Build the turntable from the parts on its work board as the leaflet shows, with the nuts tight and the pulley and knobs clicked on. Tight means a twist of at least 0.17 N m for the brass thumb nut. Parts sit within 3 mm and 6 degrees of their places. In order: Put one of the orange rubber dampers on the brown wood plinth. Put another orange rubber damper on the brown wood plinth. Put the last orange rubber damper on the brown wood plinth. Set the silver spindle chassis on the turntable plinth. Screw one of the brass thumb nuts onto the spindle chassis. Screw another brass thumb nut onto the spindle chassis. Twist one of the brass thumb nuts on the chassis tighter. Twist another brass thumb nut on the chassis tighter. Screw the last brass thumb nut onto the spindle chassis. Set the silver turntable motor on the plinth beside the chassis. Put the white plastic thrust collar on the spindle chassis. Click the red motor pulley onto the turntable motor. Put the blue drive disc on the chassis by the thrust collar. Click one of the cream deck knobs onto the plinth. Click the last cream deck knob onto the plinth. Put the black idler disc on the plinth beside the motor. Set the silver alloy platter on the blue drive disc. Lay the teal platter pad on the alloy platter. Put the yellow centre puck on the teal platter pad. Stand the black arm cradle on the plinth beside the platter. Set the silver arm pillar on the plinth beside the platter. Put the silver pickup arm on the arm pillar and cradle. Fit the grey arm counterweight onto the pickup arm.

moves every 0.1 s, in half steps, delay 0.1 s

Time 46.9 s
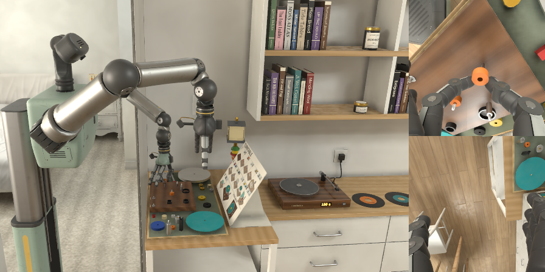C518 R504625570500600500496500600126t500425645i523574647m500574647r477574647e443549528 L456717719504599486560508579012t500520645i523410639m500490646r477410638e397606759

Lt500498499i500496498r500497498
L499502496499500498500i500495497m500501499r500496497
L499502496i500496497m500501500r500496497
L499502498t500499500i500497497r500496497
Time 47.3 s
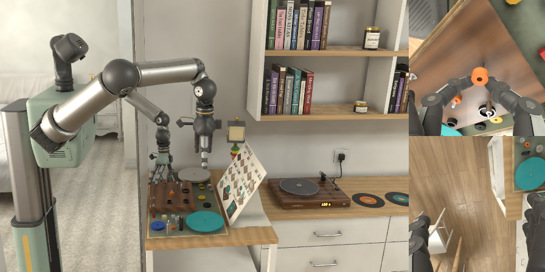C518 R504625570500600500496500600126t500425645i523574647m500574647r477574647e443549528 L456717719506598482561511579013t500519645i523406636m500489646r477407637e394606759

L497502500t500498499i500498499m500505498
L496504498i500501501r500501501
Lm500504498
Lt500497500i500502501m500504499
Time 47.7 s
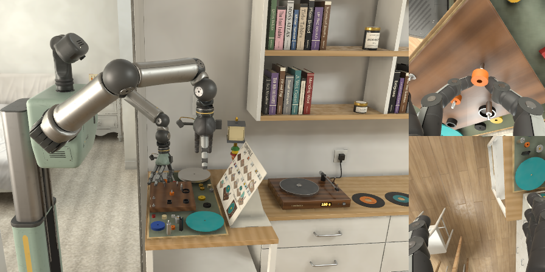C518 R504625570500600500496500600126t500425645i523574647m500574647r477574647e443549528 L456718719507598482561511579012t500519645i523403634m500489646r477404634e395606759

Lt500496499i500502501m500504499r500503502
Li500503502m500505498
Li500504503m500506498r500503502
Lm500505498r500503502
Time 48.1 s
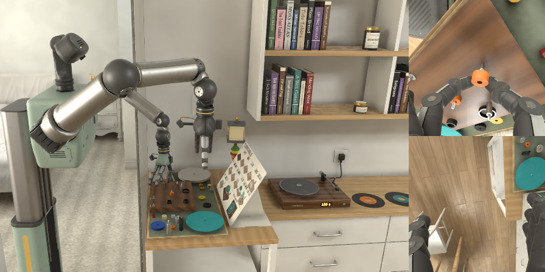C518 R504625570500600500496500600126t500425645i523574647m500574647r477574647e443549528 L456718719507598482561511579011t500519645i523406636m500490646r477407637e395606759

L494496499i500503502r500503502
L494494499
L496492498
Lt500497499
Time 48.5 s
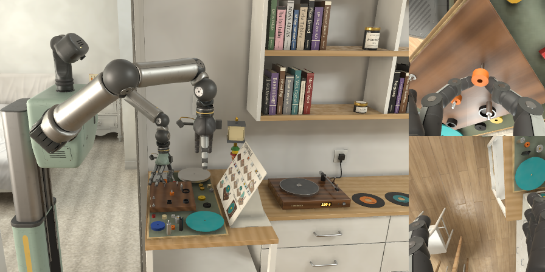C518 R504625570500600500496500600126t500425645i523574647m500574647r477574647e443549528 L456718719507598482561511579011t500519645i523410639m500490646r477410639e394606759

L499494498i500499499m500504499r500499500
hold
Lr500500499
Li500499499r500496497
